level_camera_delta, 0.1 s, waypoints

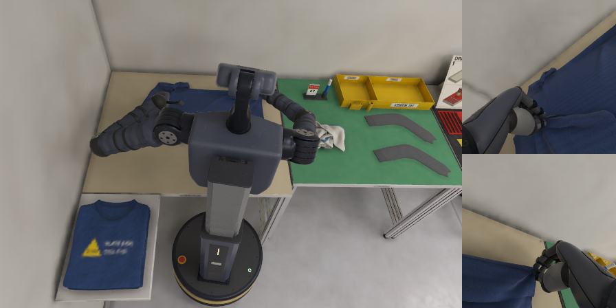R 281 1293 1309, 8 98 19, 39 -21 90, 0, tips 13 45 121, 21 57 125, 4 55 123, -12 53 121, -28 55 109. L -220 1261 1135, -1 99 16, 4 16 -99, 0, tips 14 -37 126, 21 -50 126, 4 -50 127, -13 -47 122, -28 -49 109. Base. Camera 1338, 7 82 56, 100 -9 0

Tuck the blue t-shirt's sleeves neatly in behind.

R500500500500500500501t503505498i499493497m500500500r500500500l500500500 L498505511505500500500t503478492i499511496m501508496r500499500l500499500 B500500500
